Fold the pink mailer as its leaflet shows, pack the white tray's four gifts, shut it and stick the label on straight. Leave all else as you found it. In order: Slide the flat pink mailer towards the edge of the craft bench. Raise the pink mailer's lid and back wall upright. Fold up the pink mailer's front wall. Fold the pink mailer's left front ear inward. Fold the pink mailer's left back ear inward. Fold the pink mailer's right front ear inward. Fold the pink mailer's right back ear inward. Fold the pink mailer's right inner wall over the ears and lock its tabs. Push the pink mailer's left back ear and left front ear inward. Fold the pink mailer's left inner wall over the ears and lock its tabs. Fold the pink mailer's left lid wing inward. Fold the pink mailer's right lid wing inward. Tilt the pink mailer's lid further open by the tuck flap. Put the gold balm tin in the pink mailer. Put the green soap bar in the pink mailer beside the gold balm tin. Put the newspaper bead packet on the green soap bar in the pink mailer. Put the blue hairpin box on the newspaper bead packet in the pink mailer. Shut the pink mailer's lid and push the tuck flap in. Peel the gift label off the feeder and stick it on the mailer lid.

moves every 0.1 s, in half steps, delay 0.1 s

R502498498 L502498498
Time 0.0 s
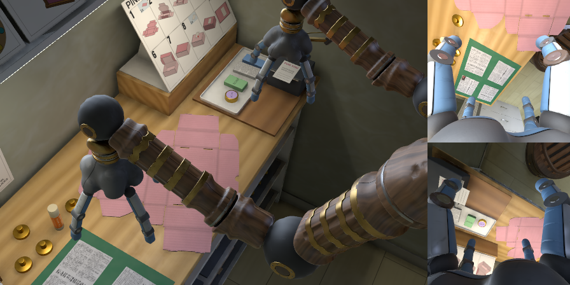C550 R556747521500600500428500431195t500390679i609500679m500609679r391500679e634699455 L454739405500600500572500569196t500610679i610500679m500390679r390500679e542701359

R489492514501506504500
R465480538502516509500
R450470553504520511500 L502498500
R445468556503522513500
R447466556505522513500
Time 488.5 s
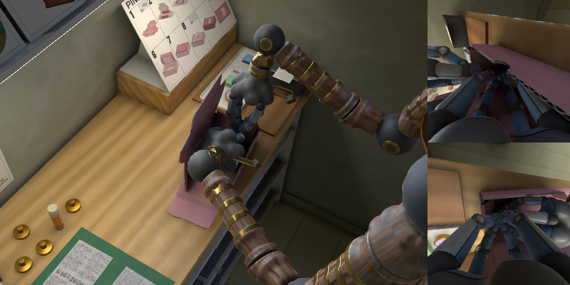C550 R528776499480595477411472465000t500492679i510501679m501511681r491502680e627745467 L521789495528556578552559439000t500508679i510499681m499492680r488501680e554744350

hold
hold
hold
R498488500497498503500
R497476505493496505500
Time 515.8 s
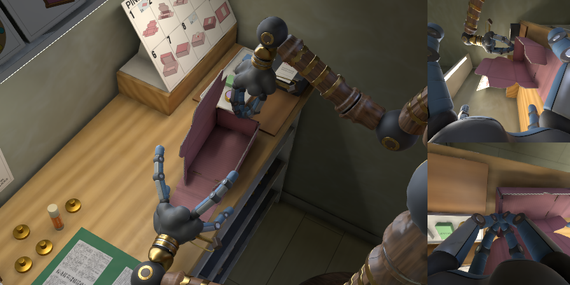C550 R531774512481598492410480461000t500491679i508501678m502511681r492502680e626744470 L498763439537491592568571479196t500627667i636500663m500364663r364500663e568747344

Lt500504495
L501502506t500501498
Lt500501499
hold
hold
L509502526
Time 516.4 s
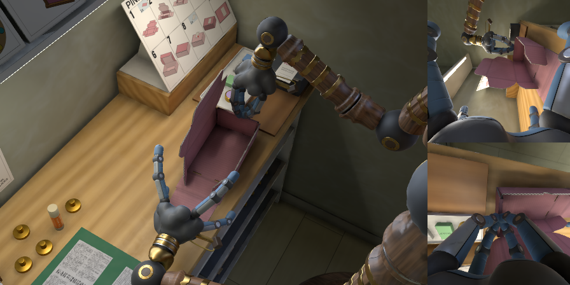C550 R531774512481598492410480461000t500491679i508501678m502511681r492502680e626744470 L498763440537491592568571479196t500637659i638500662m500363662r362500662e568747344

L518502549
L522502558
L522500558
Rr540498475 L522500558
Rr541498475 L521500558
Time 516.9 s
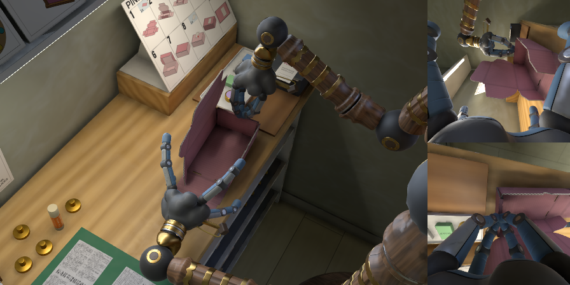C550 R531774512481598492410480461000t500491679i508501678m502511681r492502680e626744470 L503763451538491592568571479196t500637659i638500662m500363662r362500662e569747346

L519500555
Rr537497472 L518500551t500497503i497500502m500503502r503500502
Rm497460471r535497469 L507502532t500496502i495500503m500505503r505500503e491500496
R504558493498500489500m497461471r541498471 L499504512t500498502i498500501m500503501r503500501
Rr541498472 L496504499t500500499m500501500r501500500
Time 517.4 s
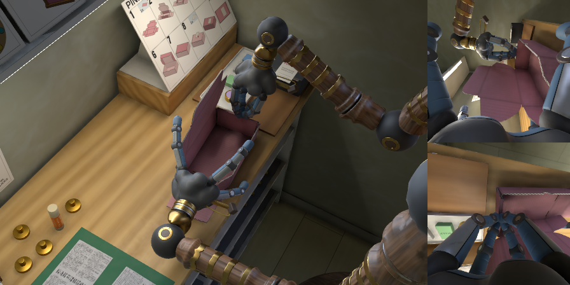C550 R531774512481598492410479461001t500491680i508500678m503512681r493502682e626744469 L508763464538492592568571479196t500634661i635500663m500365663r364500663e567747346

L500504500t500495503i492500505m500507505r507500505
L498504500t500488507i481500510m500518510r518500510
L498506500t500487508i478500511m500521511r521500511
Rr541498472 Lt500485507i475500510m500525510r528500512
L502502500t500491504i484500506m500516506r521500509
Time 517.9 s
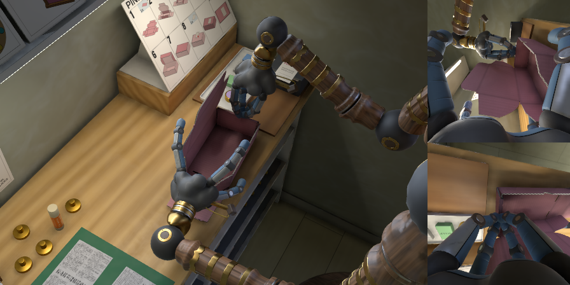C550 R531774512482598492410480461001t500490680i508500678m503511681r494501682e626744470 L507764463537492593568571479196t500623667i619500672m500381672r375500669e567747346

L504502501t500494502i488500504m500512504r520501507
Rm498462472r539499471 L504502501t500512496i512500497m500488497r494502497
Rr535499468 L504502501t500508500r493503497
Rr540499471 L504502501t500505501
Rr541498472 Lt500495505r499501500
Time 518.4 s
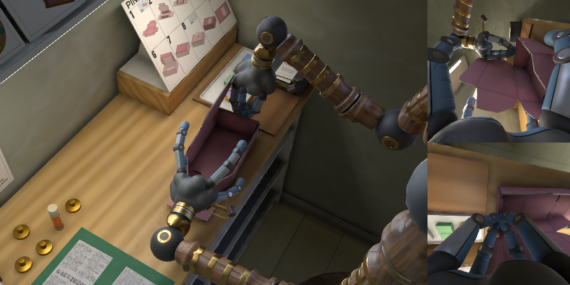C550 R531774512482598492410480461002t500490680i508500678m503511681r493502682e626744470 L507764462537492593567571479196t500623669i613500676m500387676r378499671e567747346

Rm497462472 Lr507500504
Lt500492504i499500500m500501500r503500501
L499504504t500490505i493500503m500508503r508501504
Lt500484506i482500506m500519506r518501507
Lt500478506i470500508m500531508r531501510
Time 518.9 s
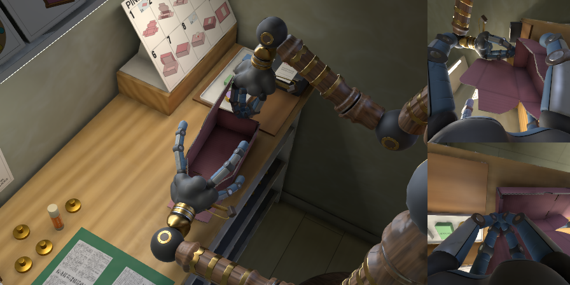C550 R531774512482598491410480461002t500490680i508500677m503511681r494501682e626744470 L507765462537492593568571479196t500614676i615500675m500385675r378499671e567747346

Lt500506498i505500499m500494499r506501504
Lt500514495r502502503
L503500503t500518494r500504503
Lt500505498r504503503
Lt500499500m500498499r506502503
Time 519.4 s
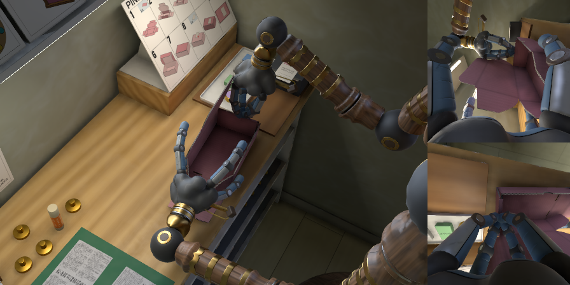C550 R531775512482598491410480461002t500490680i508499677m503511681r494501682e626744470 L507765462537492593568571479196t500616676i613500677m500387677r381499674e567747346

Lr507502503
Rr535499469 Lr507502503
Lr508502503
Lt500499500i497500501m500504501r508500503
Rr541499473 Lt500493502i488500504m500513504r516500505
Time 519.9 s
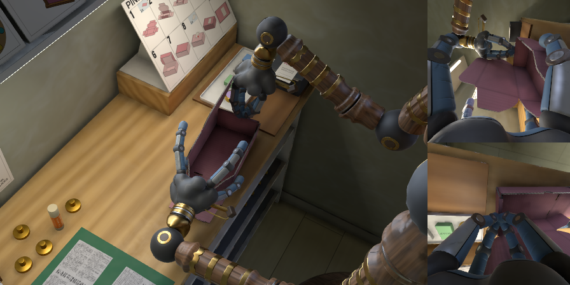C550 R531775512482598492410480461001t500490680i508499677m503511680r492501681e626744470 L506765462537492593567571479196t500615676i615500676m500385676r384500676e567747346

L503502505t500486505i478500507m500523507r525500508
Lt500480506i469500507m500532507r536500509
Rr540499472 Lt500504500i508500498m500491498r499502501
Rr540499472 Lt500510498m500481495r494505499
Lt500513496r493506497
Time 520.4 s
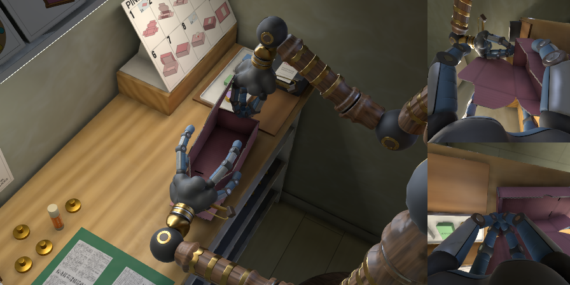C550 R531774512482598492410480461002t500490680i508499677m503511680r494501682e626744470 L506765462537492593567571479184t500606680i598500682m500402682r391497679e567747346

Lt500504498r498504499
Lt500499500r501503500
Lr503503501
Lt500502499i504500498m500496498r501502500
Lt500508495i509500494m500491494r495502496
Lt500515491i514500491m500486491r488502491
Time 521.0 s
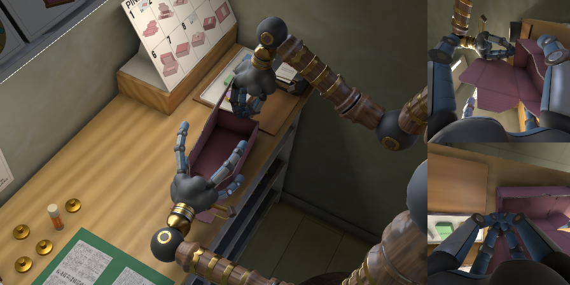C550 R531775512482598492410480461002t500490680i508500677m503511680r494501682e626744470 L507765462537492593567571479196t500614677i613500677m500387677r384500676e567747346

Lt500511493r487501490
Lr492499493
Lt500501499r498498499
Lr502499501
Rr539498471 Lr502499502
Rr535498469
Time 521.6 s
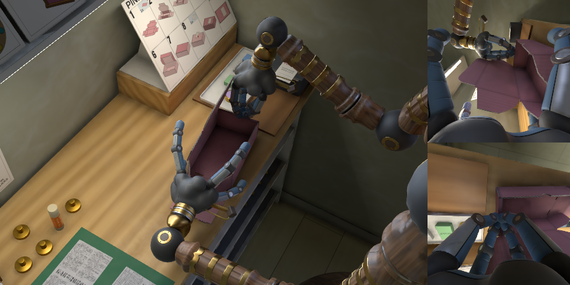C550 R531775512482598492410480461002t500490680i508500677m503511680r494502682e626744470 L507765462537491592568571479196t500626669i626500669m500374669r373500667e567747346

hold
Rr540498472 L492502490
Rr541499473 L482502468
L477500452
Rr540498472 L476498448
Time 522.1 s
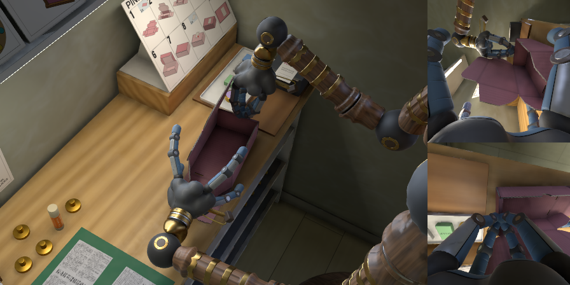C550 R531775512482598492410480461002t500490680i508500677m503511680r494502682e626744470 L505765457537491593568571479196t500626669i626500669m500374669r374500668e567747346

L476500448
L478502448
L478502448
L478502448
L482502461
